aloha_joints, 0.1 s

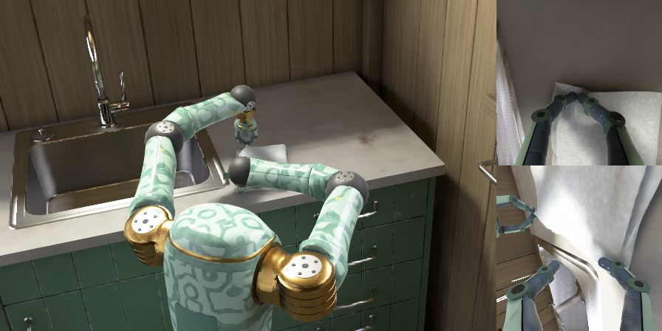R joints 103 -3 -94 92 43 -60 -107, 438 216 940, 63 51 -58, -45 -36 -81, 36, tips 0 -24 97, 0 23 97. L joints 117 34 -114 57 -88 74 -38, 589 278 945, 34 20 -92, 50 -87 0, 0, tips 0 3 98, 0 -7 98. Torso joints 272. Camera -764 -604 1856, 71 47 -52, 51 -86 -7
[2.043, 0.602, -1.984, 0.995, -1.535, 1.285, -0.665, 0.00, 0.000, 0.003, 0.098, 0.000, -0.007, 0.098, 1.795, -0.059, -1.635, 1.613, 0.758, -1.056, -1.873, 0.43, 0.000, -0.024, 0.097, 0.000, 0.023, 0.097, 0.272]

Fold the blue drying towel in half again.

[2.041, 0.610, -1.986, 1.003, -1.539, 1.281, -0.663, 0.00, 0.000, -0.011, 0.090, 0.000, 0.015, 0.086, 1.793, -0.059, -1.636, 1.613, 0.756, -1.055, -1.872, 0.53, 0.000, -0.023, 0.096, 0.000, 0.031, 0.097, 0.272]
